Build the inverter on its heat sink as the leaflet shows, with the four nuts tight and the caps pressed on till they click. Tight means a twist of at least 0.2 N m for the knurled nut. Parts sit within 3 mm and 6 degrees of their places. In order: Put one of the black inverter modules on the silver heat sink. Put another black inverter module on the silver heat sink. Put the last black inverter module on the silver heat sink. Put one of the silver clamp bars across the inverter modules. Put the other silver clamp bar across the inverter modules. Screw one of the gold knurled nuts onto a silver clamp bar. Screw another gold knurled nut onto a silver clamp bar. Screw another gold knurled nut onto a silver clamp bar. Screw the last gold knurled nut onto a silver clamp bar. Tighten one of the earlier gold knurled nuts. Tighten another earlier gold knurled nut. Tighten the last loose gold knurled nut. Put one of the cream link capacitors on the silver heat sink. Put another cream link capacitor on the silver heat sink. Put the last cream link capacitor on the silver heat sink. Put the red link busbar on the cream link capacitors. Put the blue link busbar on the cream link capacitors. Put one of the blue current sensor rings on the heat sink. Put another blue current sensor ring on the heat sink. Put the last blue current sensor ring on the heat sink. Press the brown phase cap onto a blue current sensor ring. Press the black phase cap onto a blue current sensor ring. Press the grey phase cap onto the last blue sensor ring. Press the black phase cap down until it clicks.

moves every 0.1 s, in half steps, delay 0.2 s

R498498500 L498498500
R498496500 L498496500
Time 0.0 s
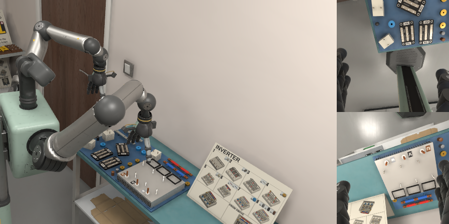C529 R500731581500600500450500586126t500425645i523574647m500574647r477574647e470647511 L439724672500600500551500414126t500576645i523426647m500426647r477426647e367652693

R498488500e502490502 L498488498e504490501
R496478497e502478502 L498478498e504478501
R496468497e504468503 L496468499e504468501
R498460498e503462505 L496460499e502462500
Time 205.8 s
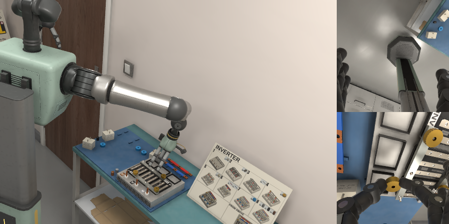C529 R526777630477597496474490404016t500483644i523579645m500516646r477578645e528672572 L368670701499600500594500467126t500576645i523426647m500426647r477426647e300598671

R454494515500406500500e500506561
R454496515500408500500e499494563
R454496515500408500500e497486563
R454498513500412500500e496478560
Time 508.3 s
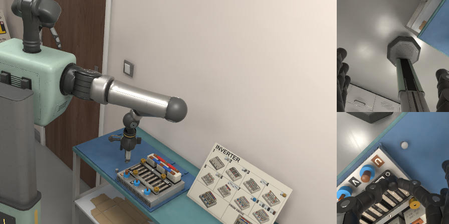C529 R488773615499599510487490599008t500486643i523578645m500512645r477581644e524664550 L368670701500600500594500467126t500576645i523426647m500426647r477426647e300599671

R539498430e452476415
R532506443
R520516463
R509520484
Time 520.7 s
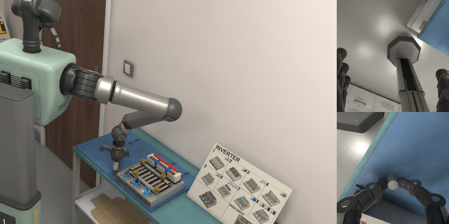C529 R474798629501599510511490599011t500484645i523602630m500513647r477602630e525682587 L368670701499600500594500467126t500576645i523426647m500426647r477426647e300599671

R498498498t500517492i500494505m500475487r500494505
R498494498i500494505m500474487r500493505
R498488498t500518492i500493505m500473486r500493504
R498476500r500493504
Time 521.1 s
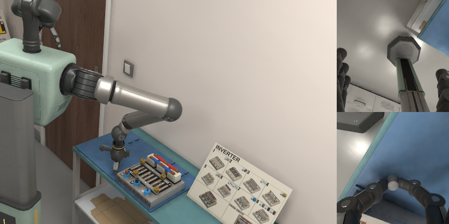C529 R474798629501599510511490599009t500486644i523595636m500512646r477595636e526682586 L368670701499600500594500467126t500576645i523426647m500426647r477426647e300599671

R500464500r500493504
R500464498t500517492i500497502r500494504
R498470500r500494503
R498482498m500474486r500494503
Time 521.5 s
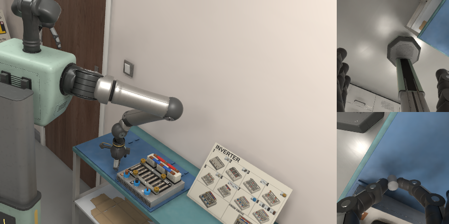C529 R475793629501599511511489599009t500486644i523589640m500512646r477586641e526679584 L368670701499600500594500467126t500576645i523426647m500426647r477426647e300599671

Rr500494503
R498498500
hold
R498496500
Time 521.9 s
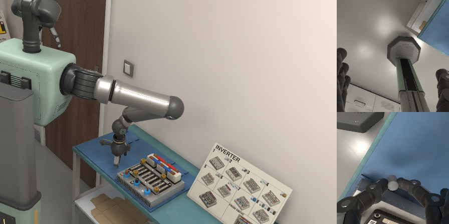C529 R475790629501599510511490599009t500486644i523587641m500512646r477579644e527678584 L368670701500600500594500467126t500576645i523426647m500426647r477426647e300599671

R498488498
R498476498
R498458498
R501444494
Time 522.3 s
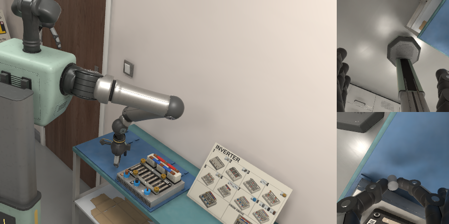C529 R475788629501599510511490599009t500486644i523587641m500512646r477577645e527677583 L368670701499600500594500467126t500576645i523426647m500426647r477426647e300599671

R512444482
R525452468
R539468451
R552480437
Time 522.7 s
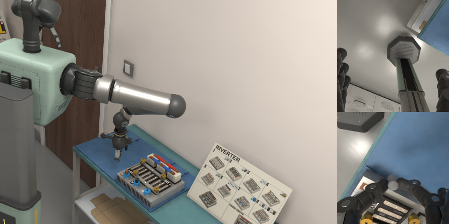C529 R477777626501599511511489599009t500486644i523587641m500512646r477577645e528671574 L368670701500600500594500467126t500576645i523426647m500426647r477426647e300599671

R557486428
R558490426
R558494426e458468385
R557498428e453472399
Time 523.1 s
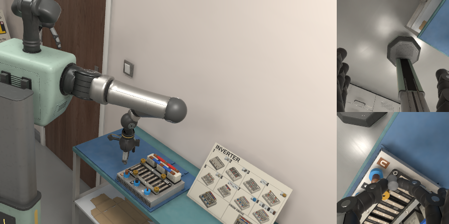C529 R488772612501599510511489599009t500486644i523587641m500512646r477577645e523663547 L368670701500600500594500467126t500576645i523426647m500426647r477426647e300599671

R557502428e452472413
R558506426e452474425
R557508428e457478440
R552510433e464482456
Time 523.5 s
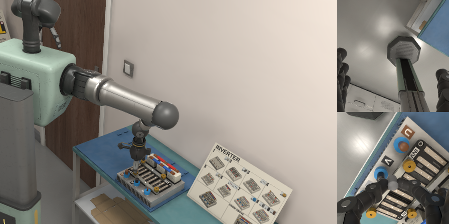C529 R502773596501599510511490599009t500486644i523587641m500512646r477577645e512657527 L368670701499600500594500467126t500576645i523426647m500426647r477426647e300598671

R542512445e473488470
R530514461e487496485
R517512479e495500495
R504510493
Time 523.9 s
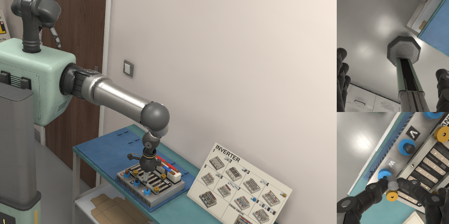C529 R513776583501599511511489599009t500486644i523587641m500512646r477577645e506654520 L368670701499600500594500467126t500576645i523426647m500426647r477426647e300598671

R498506498
hold
hold
hold
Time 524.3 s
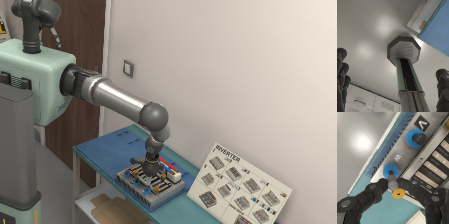C529 R514778582501599511511489599009t500486644i523587641m500512646r477577645e506654520 L368670701499600500594500467126t500576645i523426647m500426647r477426647e300599671

hold
hold
R496502499
R496506499
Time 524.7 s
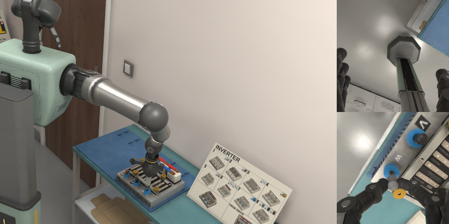C529 R514778582501599511511489599009t500486644i523587641m500512646r477577645e506654520 L368670701499600500594500467126t500576645i523426647m500426647r477426647e300599671

R498508500
R498508500
R496508499
R496506497
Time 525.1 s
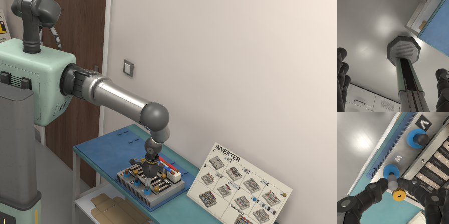C529 R514780582501599511511489599009t500486644i523587641m500512646r477577645e508655521 L368670701499600500594500467126t500576645i523426647m500426647r477426647e300599671

hold
R498498500
hold
hold
hold
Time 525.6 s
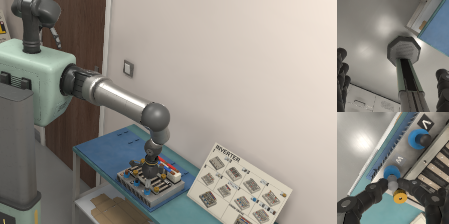C529 R514781582501599511511489599009t500486644i523587641m500512646r477577645e508655521 L368670701499600500594500467126t500576645i523426647m500426647r477426647e300599671

R496498499
hold
R496498499
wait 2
R498504500
R498508500t500513495m500479491
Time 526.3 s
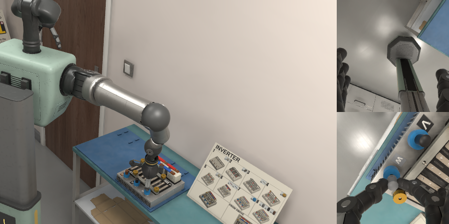C529 R514781582501599511511489599009t500486644i523587641m500512646r477577645e508655521 L368670701499600500594500467126t500576645i523426647m500426647r477426647e300599671

R496508499t500504498m500493497
R496506499t500499500m500501500
hold
Rt500499500
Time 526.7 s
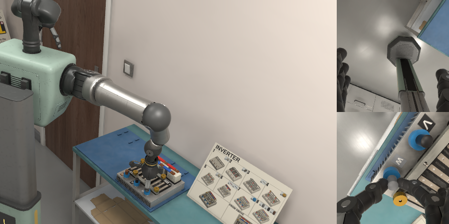C529 R514782582501599511511489599010t500485644i523587641m500513646r477577645e509656523 L368670701499600500594500467126t500576645i523426647m500426647r477426647e300599671

Rm500500499
R498494498t500497500m500502500
R498484498t500496500m500504500
R498476500
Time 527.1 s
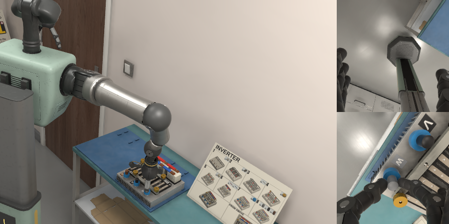C529 R514783582501599511511489599014t500483644i523587641m500515646r477577645e509655523 L368670701499600500594500467126t500576645i523426647m500426647r477426647e300599671

R498474500i500507495m500503500r500511494
R498478500i500508494m500502500r500516491
R498488500i500508494r500518489
Rt500499500i500509493m500501500r500515490
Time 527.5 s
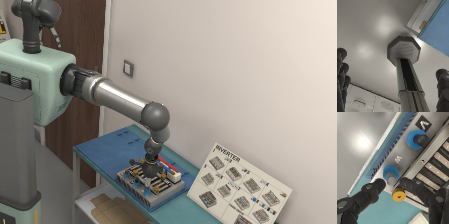C529 R514778582501599511510489599021t500480644i523590639m500518646r477583643e507654520 L368670701499600500594500467126t500576645i523426647m500426647r477426647e300599671

R498498500i500508493
Ri500506495r500506495
Rt500501500i500504497m500499500
Rt500504500m500496500
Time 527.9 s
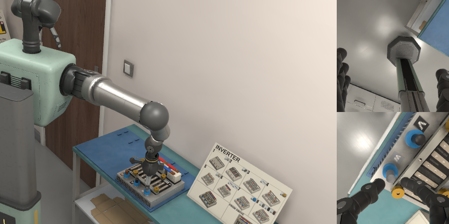C529 R514777582501599511511489599023t500479644i523600632m500519646r477601631e507653520 L368670701499600500594500467126t500576645i523426647m500426647r477426647e300599671

hold
Rt500504500m500496500
Rt500504500m500496500
Rt500504500m500496500
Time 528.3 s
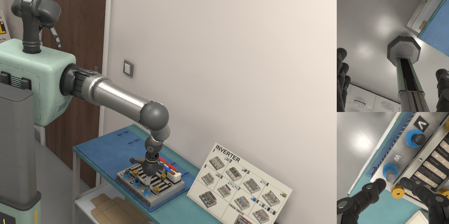C529 R514777582501599511511489599016t500482644i523601630m500516646r477600631e507653520 L368670701499600500594500467126t500576645i523426647m500426647r477426647e300599671

Rt500504500m500496500
Rt500504500m500496500
Rt500504500m500496500
Rt500504500m500495500
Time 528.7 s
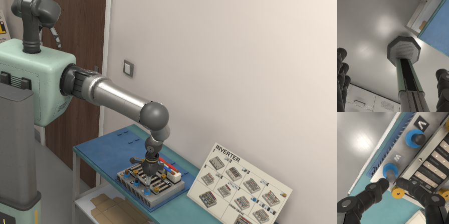C529 R514777582501599511511489599007t500487644i523601630m500511646r477600631e507653520 L368670701499600500594500467126t500576645i523426647m500426647r477426647e300599671

Rt500504500m500495500
Rt500504500m500495500
Rt500504500
Rt500502499m500496498
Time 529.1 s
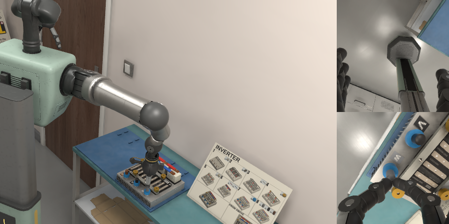C529 R514777582501599511511489599000t500491645i523601630m500506647r477600631e507653520 L368670701499600500594500467126t500576645i523426647m500426647r477426647e300599671

Rt500510495i500499501m500483491r500500499
R498500500t500518490i500496503m500471482r500497502
R498504500t500524486i500493505m500464475r500495504
R496510499i500493505m500465475r500495504
R496514497i500493505r500496503
R498516500t500521488i500493504m500468478e505514505
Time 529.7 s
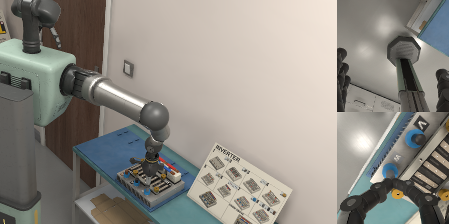C529 R514778582501599510511489599000t500493644i523596635m500504646r477593637e507654521 L368670701499600500594500467126t500576645i523426647m500426647r477426647e300599671

R498520500t500517491i500493504m500473483e510514510
R500522500t500513494i500493504m500478488r500500499e512510513
Rt500509496i500497502m500484492r500502499
R500512500t500505498i500501500m500490496
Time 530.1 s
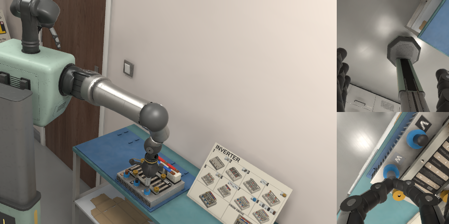C529 R514779582502599510511489599000t500493643i523587640m500504645r477591639e508654521 L367669701500600500594500467126t500576645i523426647m500426647r477426647e300598671

R500504500t500503500i500504498m500493498r500501499
R500498500t500499500i500507496m500498499r500502498
R498494500t500493500i500511492m500508501r500507494
R498492500t500488500i500513491m500515501r500510492
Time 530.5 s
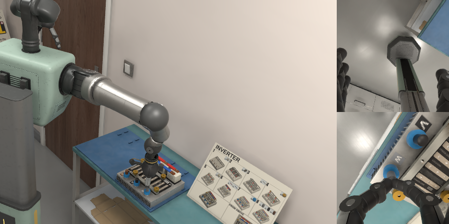C529 R514779582501599510510490599000t500491644i523588640m500504645r477592638e507654521 L368670701499600500594500467126t500576645i523426647m500426647r477426647e300599671

R496490499i500510492m500514501r500509493
R496492497r500505496
R496494497
hold
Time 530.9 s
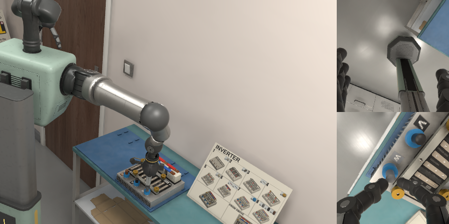C529 R514777582501599511511489599018t500481645i523601630m500517647r477602630e507654520 L368670701499600500594500467126t500576645i523426647m500426647r477426647e300599671

hold
hold
R493498507
R483496513
R473494523
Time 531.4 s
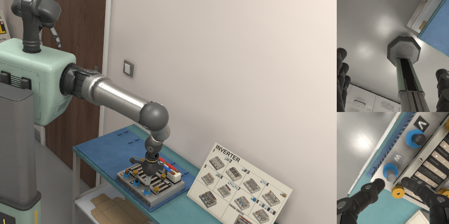C529 R514777582501599510511489599023t500479645i523602629m500520647r477602629e507654520 L368670701499600500594500467126t500576645i523426647m500426647r477426647e300598671

R467494530
R467496532
R467498532e518516522
R467500530
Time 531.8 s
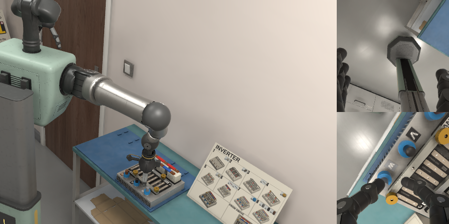C529 R508776588501599511511489599023t500479645i523602629m500520647r477602629e510655524 L368670701499600500594500467126t500576645i523426647m500426647r477426647e300599671

R472502527
R476502520
R483502513
R491500504
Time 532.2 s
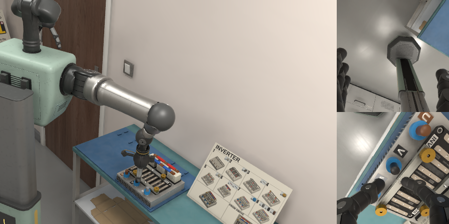C529 R502777594501599510511489599023t500479645i523602629m500520647r477602629e514658530 L368670701499600500594500467126t500576645i523426647m500426647r477426647e300599671

hold
hold
Rt500501500m500498500
Rt500504500m500495500
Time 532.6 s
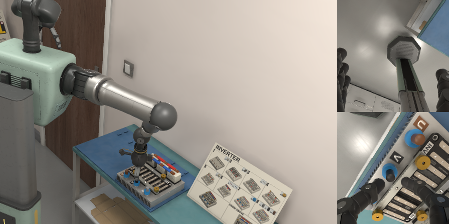C529 R501777596501599510511489599023t500479645i523602629m500520647r477602629e515658530 L368670701499600500594500467126t500576645i523426647m500426647r477426647e300599671

Rm500495500
Rt500504501m500495500
Rt500504501m500494500
Rt500505500m500495500
